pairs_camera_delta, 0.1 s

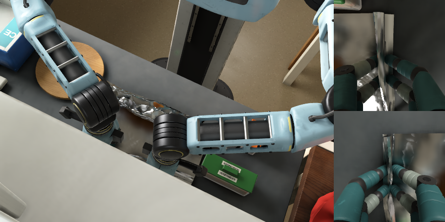R -153 83 855, -10 43 90, 38 -81 43, 0, tips 19 -5 132, 19 10 132, -19 7 132, -19 -7 132. L -15 142 843, -10 43 90, -38 81 -44, 0, tips 18 0 130, 19 -15 130, -19 -13 130, -19 1 130. Base. Camera 834, 11 -43 -90

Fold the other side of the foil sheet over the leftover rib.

R: position x=+3 y=-9 z=-10 thumb thumb_x=+0 thumb_y=+22 thumb_z=-13 index index_x=+0 index_y=-32 index_z=-20 middle middle_x=+0 middle_y=-31 middle_z=-20 ring ring_x=+0 ring_y=+30 ring_z=-20 | L: position x=+4 y=-11 z=-12 thumb thumb_x=+0 thumb_y=-17 thumb_z=-11 index index_x=+0 index_y=+27 index_z=-14 middle middle_x=+0 middle_y=+27 middle_z=-14 ring ring_x=+0 ring_y=-25 ring_z=-17 | base forward=+0 left=+0 turn_left=+0.0
